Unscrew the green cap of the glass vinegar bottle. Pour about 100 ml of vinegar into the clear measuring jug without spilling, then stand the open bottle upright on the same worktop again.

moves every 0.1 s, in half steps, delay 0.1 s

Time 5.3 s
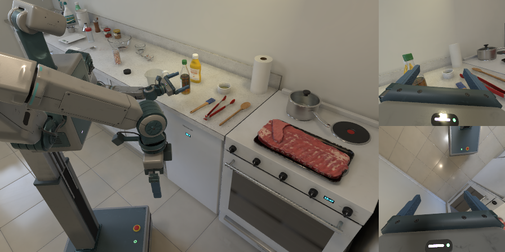C539 R474650370500600500495500600110e402547345 L486695594585488552553528420110e351706585

L466514525479464483500
L460516524480464485500
L455520523483464485500
L455520521486466488500
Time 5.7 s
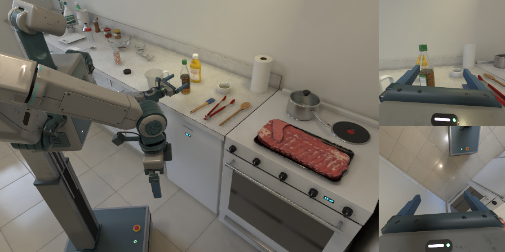C539 R474650370500600500495500600110e402547345 L480698598570489570571512430110e353714575

L458520518488470489500
L467516511491478492500
L477510506493486495500
L487504503
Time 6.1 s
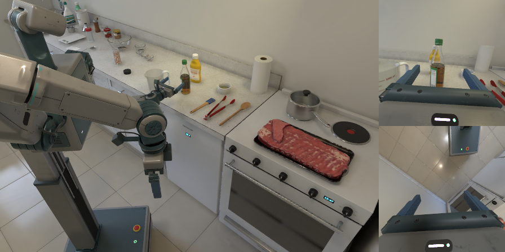C539 R474650370500600500495500600110e402547345 L473701601556491583583502444110e354718568

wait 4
L497498500
hold
L496496501
L496496501
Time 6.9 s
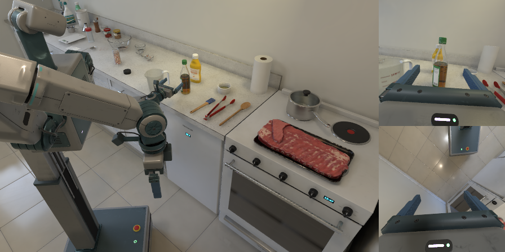C539 R474650370500600500495500600110e402547345 L472702602553492584585500447110e353719567

hold
hold
hold
L503502508
L508506517498498501500
